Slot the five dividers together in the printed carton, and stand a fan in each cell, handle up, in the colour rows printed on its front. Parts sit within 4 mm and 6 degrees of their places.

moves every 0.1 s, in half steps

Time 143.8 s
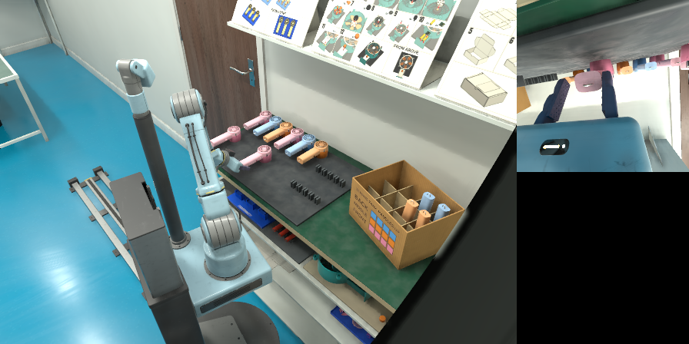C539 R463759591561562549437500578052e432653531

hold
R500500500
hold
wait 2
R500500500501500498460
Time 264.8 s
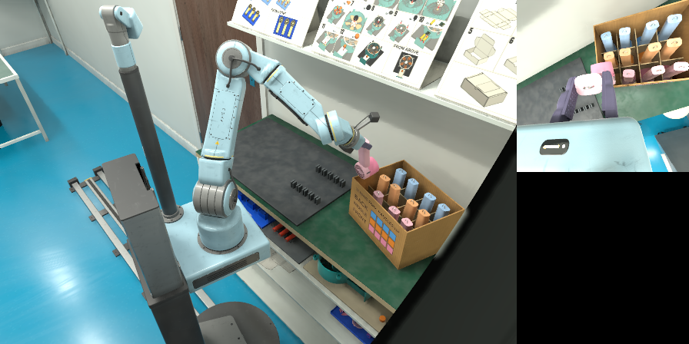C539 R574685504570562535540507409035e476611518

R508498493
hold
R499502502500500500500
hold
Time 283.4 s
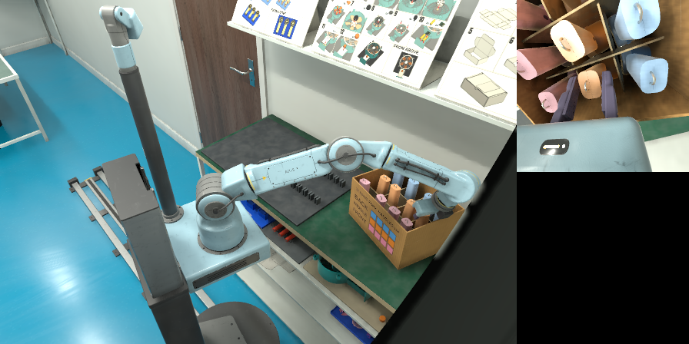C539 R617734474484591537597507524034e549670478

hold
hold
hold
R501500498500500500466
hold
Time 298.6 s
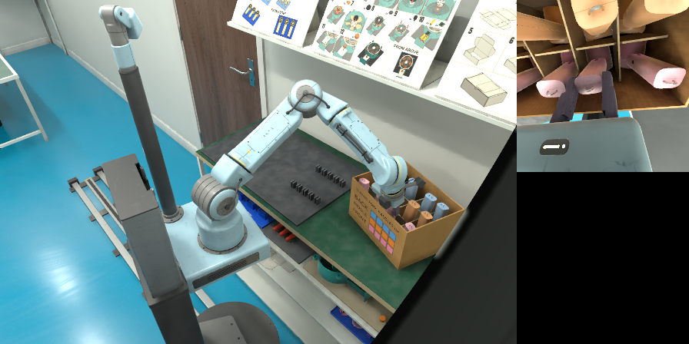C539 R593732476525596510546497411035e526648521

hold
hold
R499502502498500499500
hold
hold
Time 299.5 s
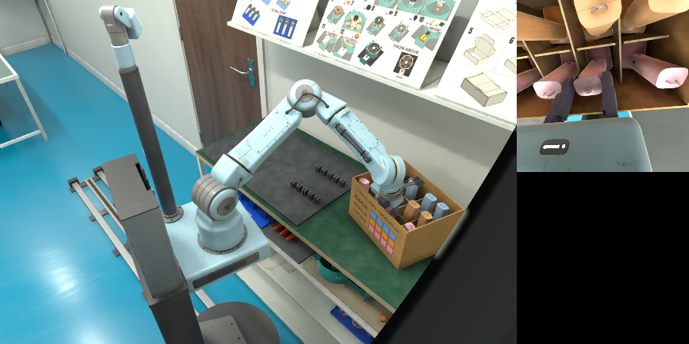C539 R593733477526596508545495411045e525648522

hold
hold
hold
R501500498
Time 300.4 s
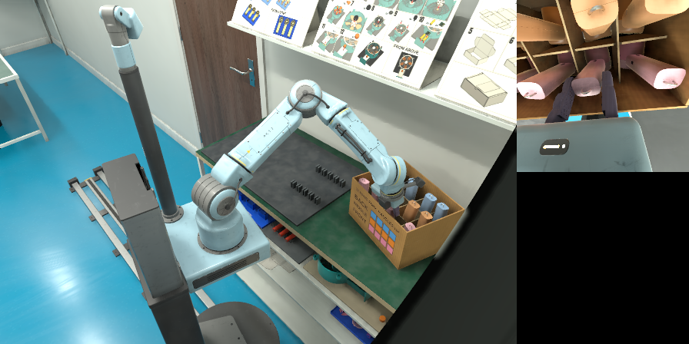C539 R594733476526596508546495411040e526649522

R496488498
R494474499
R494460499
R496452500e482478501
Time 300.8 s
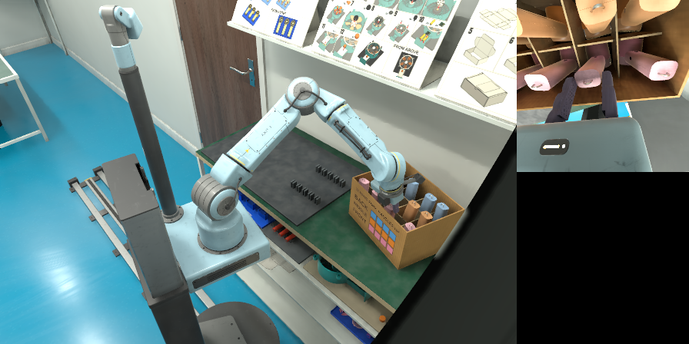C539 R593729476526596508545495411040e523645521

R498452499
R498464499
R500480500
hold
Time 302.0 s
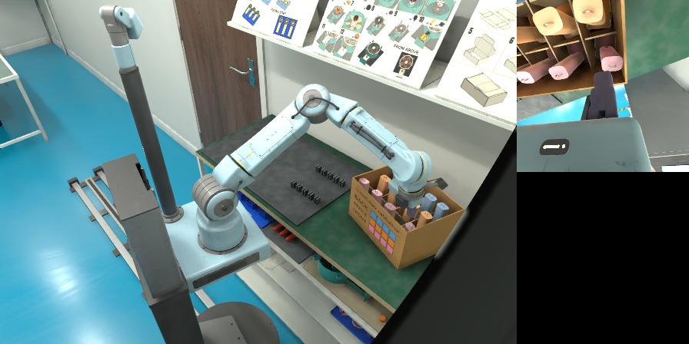C539 R599720460517598507539500408000e532647508

R506514481
hold
hold
hold
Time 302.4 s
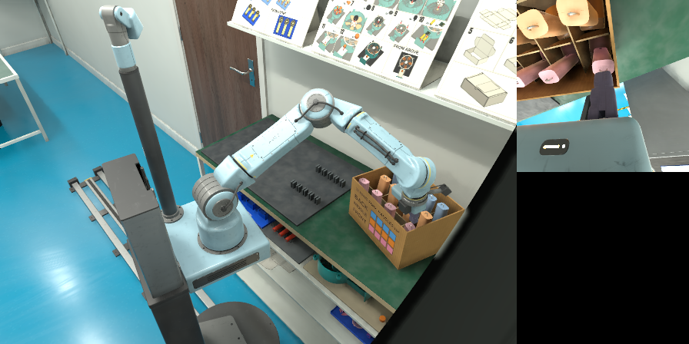C539 R600722458516598507539500408000e533649506

R498514499
R498526499498502499500
R501526498
R499516502500500500500
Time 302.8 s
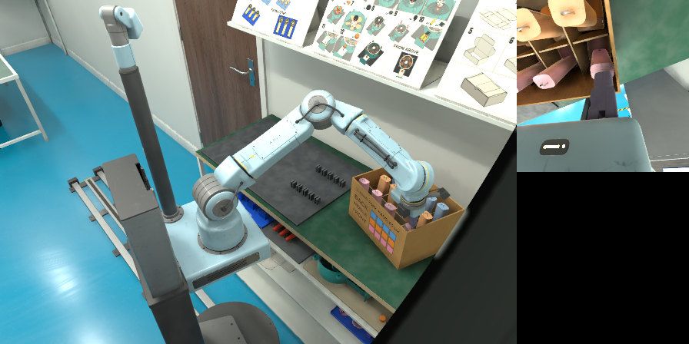C539 R600726457517598506538499407000e534651507

R497506507
R493506515
R494506517
R493506516
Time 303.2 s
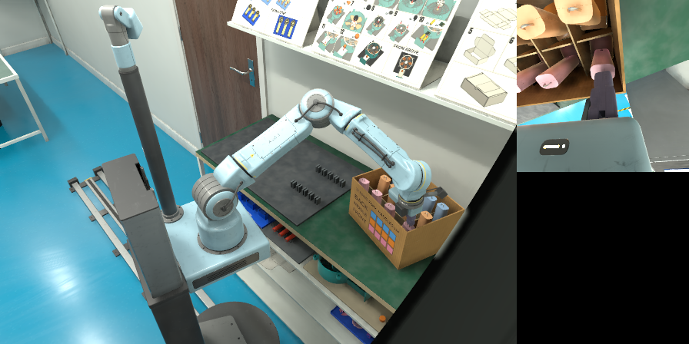C539 R599726460517598507538500407000e533650509

R493506515
R494506513
R497506512
R498506510
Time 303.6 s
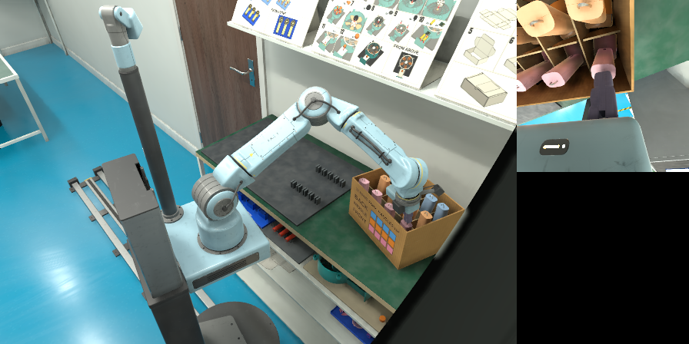C539 R598726462517598506538499407000e532649511

R497506507
R497506507
hold
hold
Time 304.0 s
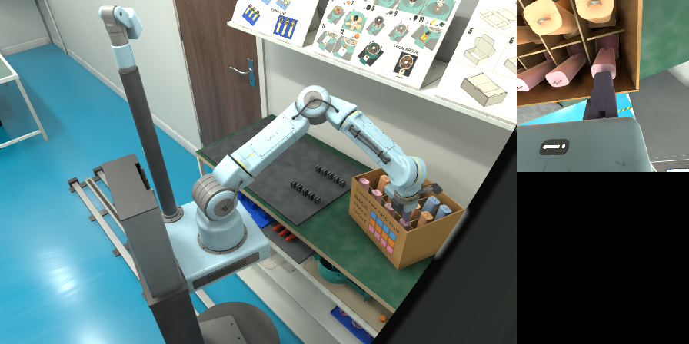C539 R597726464517598506538499408000e531649512

hold
hold
hold
hold
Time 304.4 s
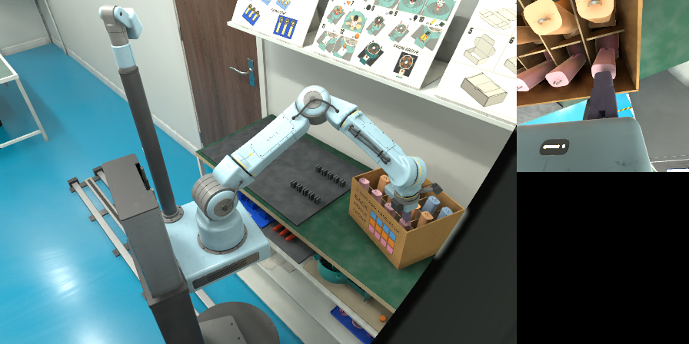C539 R597726464517598506538499407000e531649512

hold
hold
R500498500
R500486500e498498504
R501468503
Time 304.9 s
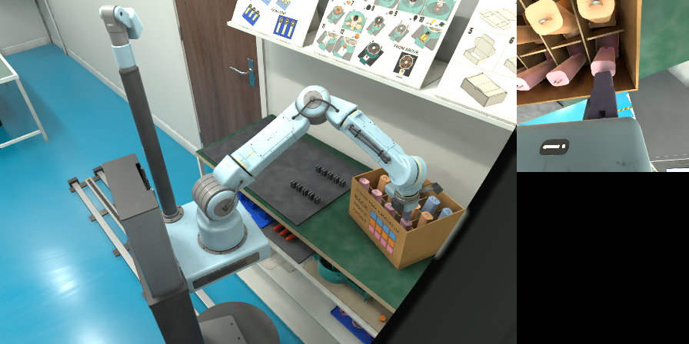C539 R597725464517598507538500407000e531649512

R501462503
R502474501
hold
hold
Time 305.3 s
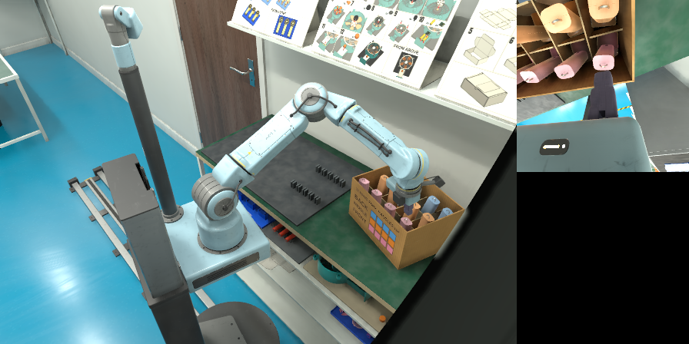C539 R597719464517598507538500407000e530646512

hold
R531496503503498499540
R567492508505498498540
R594492516506496496540
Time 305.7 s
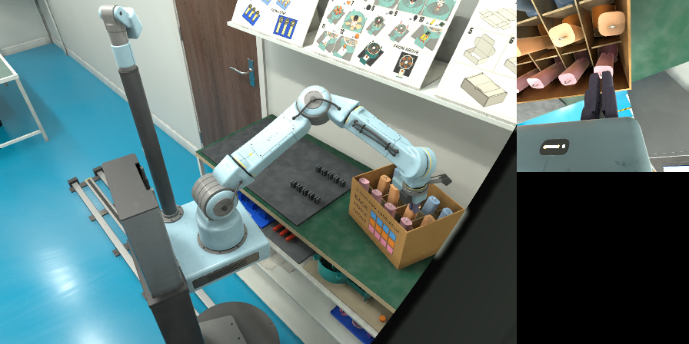C539 R605718465517598508539501408010e533649509

R605494525511494494536
R595510538519496491500
R577526548525496489500
R545530551523494488500
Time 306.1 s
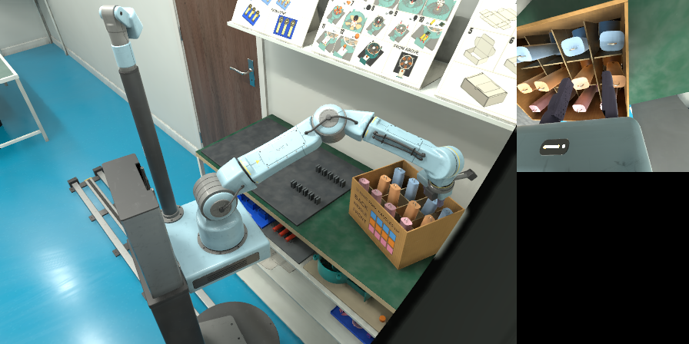C539 R625720473522595521542511410046e542659499

R520526542520496489500
R506516525512498492500
hold
hold
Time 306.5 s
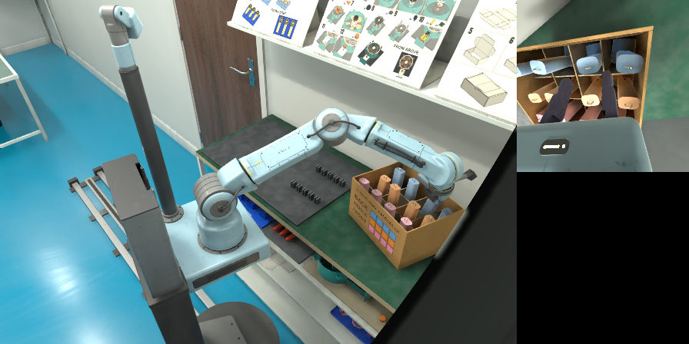C539 R627724478526592531545517412046e543661499

R500500500
hold
hold
R504520506
R509540515
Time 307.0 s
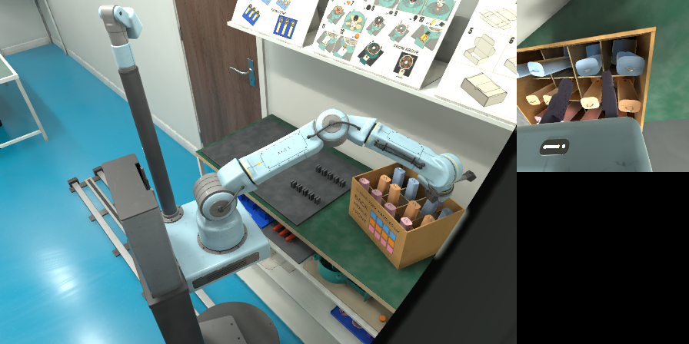C539 R628727479526592530545516412046e543662499

R510540518e510532511
R505528513
R503520512
R502518514
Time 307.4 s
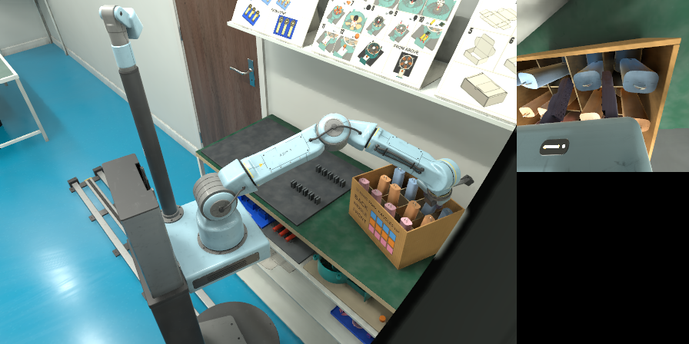C539 R629733483526592530545516412046e544667501

R500512509
hold
hold
hold
R500498500500500500460
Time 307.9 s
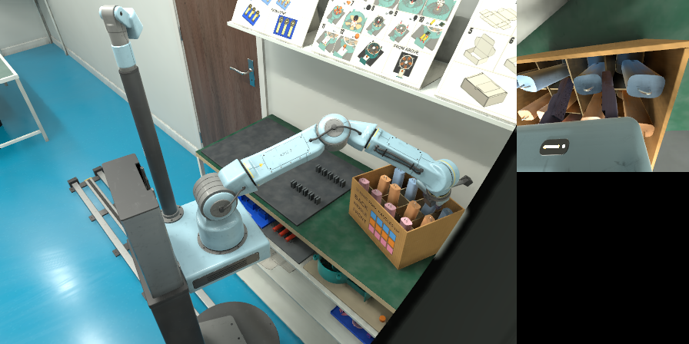C539 R629734483526592530545516412046e544667502

R500498500500500500460
R500500500500500500460
R500500500500500500464
hold
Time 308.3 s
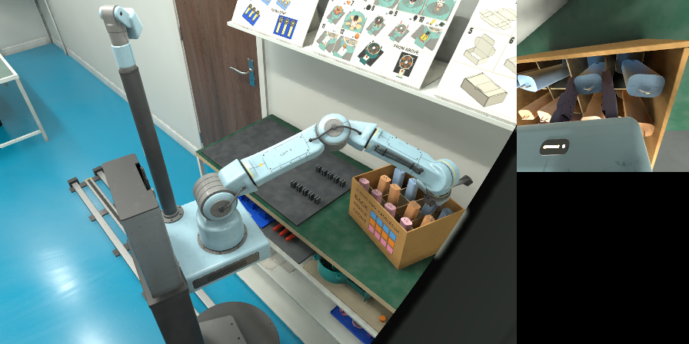C539 R629734483526592531545516412035e544667502

hold
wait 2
R498498504496500498500
R496496509493500497500
R496494514489500495500
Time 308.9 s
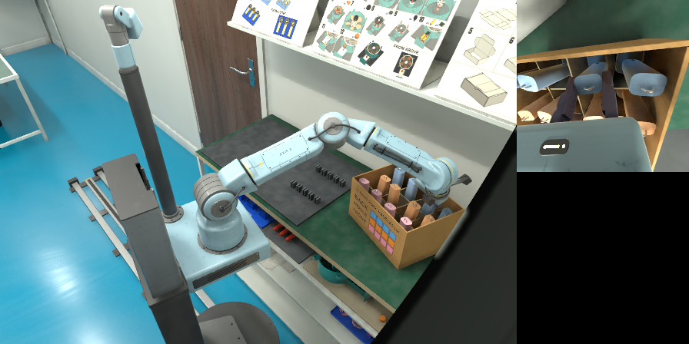C539 R629734484527592528545514412035e543667504

R496494514487500494500
R495496511487500494500
R496496509491500496500
hold
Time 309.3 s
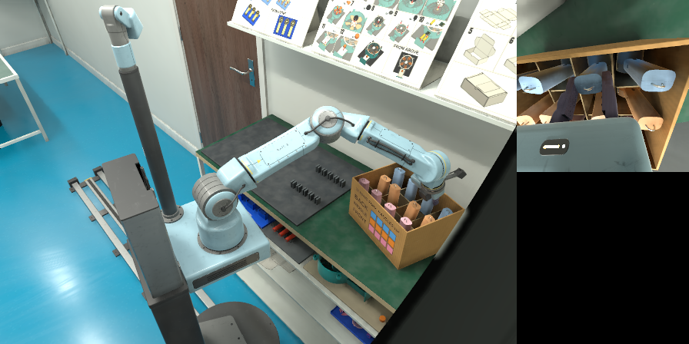C539 R628732487531593520545504411035e540665510

R500502500497500501500
hold
R500506500500500500500
hold
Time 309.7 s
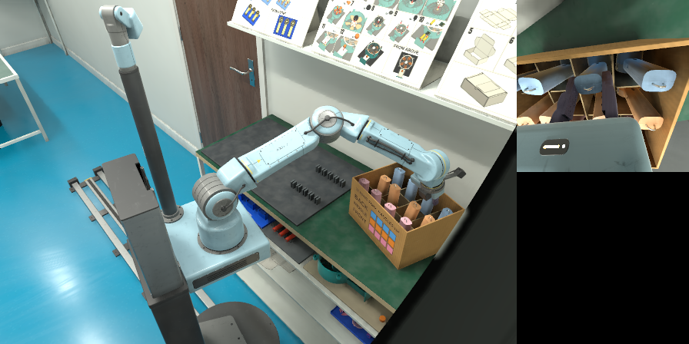C539 R628733487531593519545503411035e540666510

hold
hold
R499504502500500500514
R499504502500500500512
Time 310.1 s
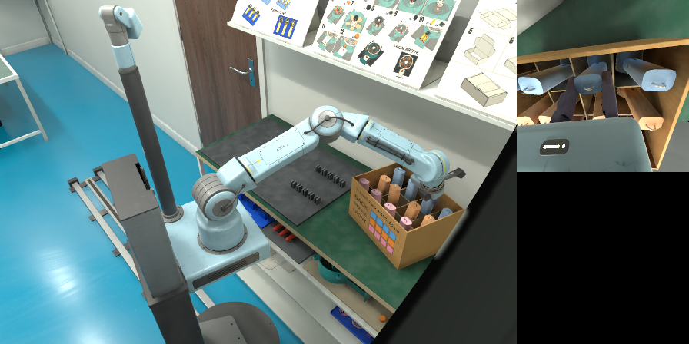C539 R628733487531593519545503411035e540665510

hold
hold
R502500496
R504500491
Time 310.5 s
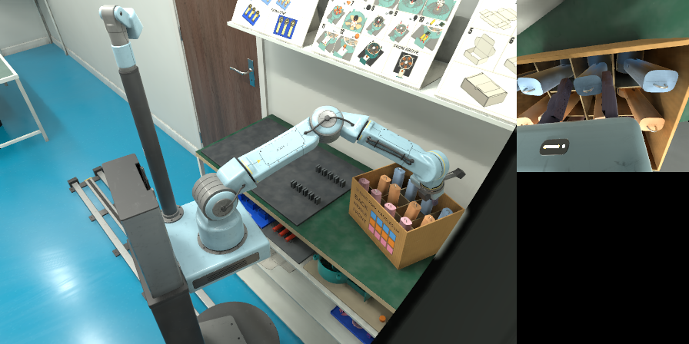C539 R628733487531593519545503411047e540666510

R504500491
hold
hold
hold
hold
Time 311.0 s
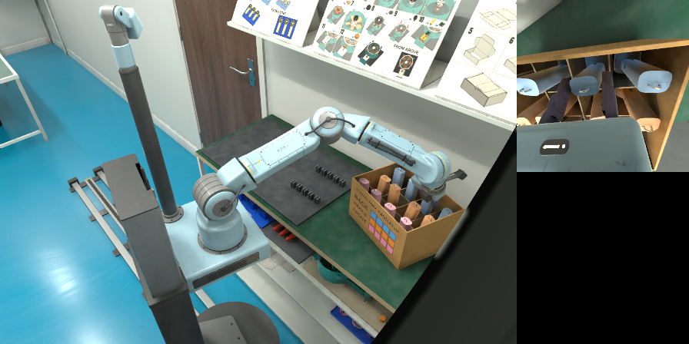C539 R628733486531593519545504411047e541666509

R497482497
R492462494
R483438488
R475428482502500501500
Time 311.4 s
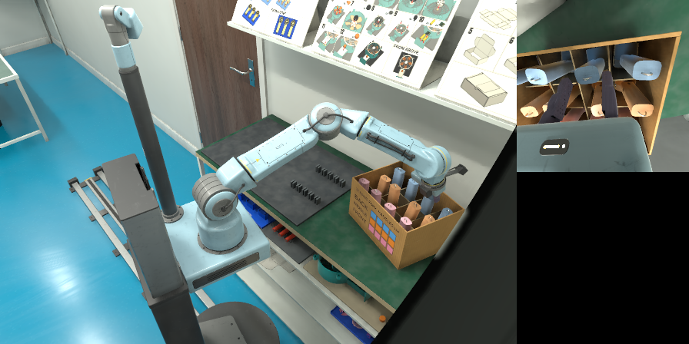C539 R627725484531593519545503411047e539661509

R450452464507498503500
R428488450511498505500e479448484
R435516455511500505500e489470486
R454528470509500504500
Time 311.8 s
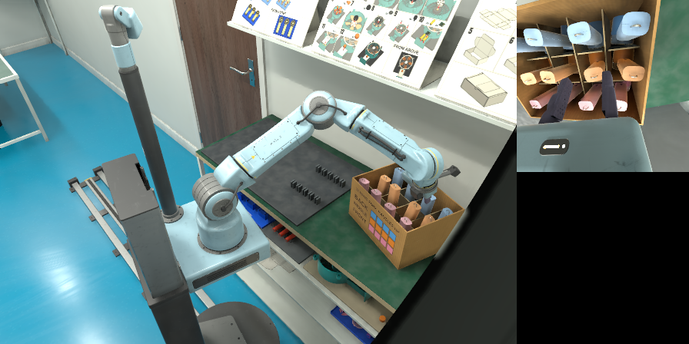C539 R614721475529592526546511412047e535650506

R476522485
hold
hold
R500502500
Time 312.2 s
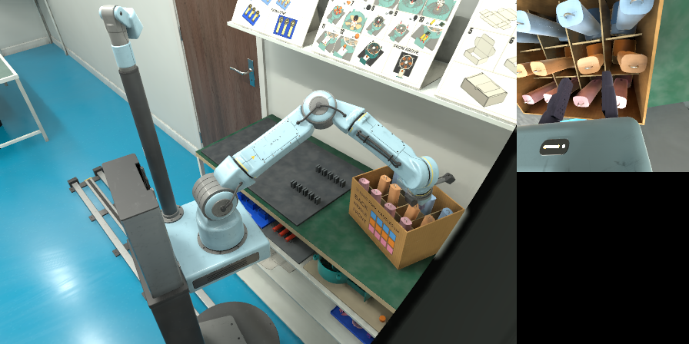C539 R611723474528592528546513412047e534649505

R502504501502500501500
R507520510502498501500
R510536516
R510536516
